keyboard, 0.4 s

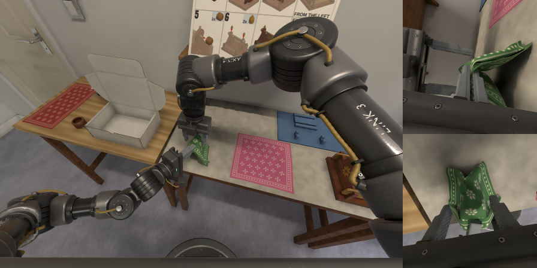R -23 505 394, 0 100 0, 96 0 -29, 65. L -35 510 357, 65 10 75, -7 99 -8, 3. Base. Head 0 50. Camera 599, 0 77 64, 100 0 0

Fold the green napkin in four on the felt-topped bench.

R> d1 f9 s1 L> z3
